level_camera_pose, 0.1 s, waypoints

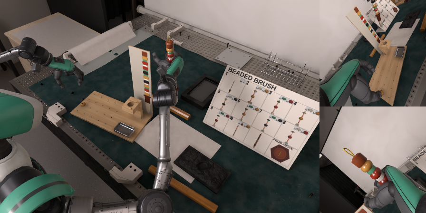R 11 502 777, -47 -5 88, 87 -17 45, 13, tips 15 12 124, 20 41 65, 5 39 66, -13 36 65, -19 22 71. L -392 674 791, 0 100 0, -93 0 -36, 56, tips 15 -11 124, 24 -82 125, 6 -82 125, -10 -40 66, -21 -39 59. Base. Camera 1706, 0 72 70, 100 1 0
R503626444453495588587483545013t500500500i500500500m500500500r500500500l500500500 L402668448500600500407500464056t500500500i500500500m500500500r500500500l500500500 B500500500

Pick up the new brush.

R506627448457491590589478540014i501500499m500501498r500500499l504501499 Lr499500499
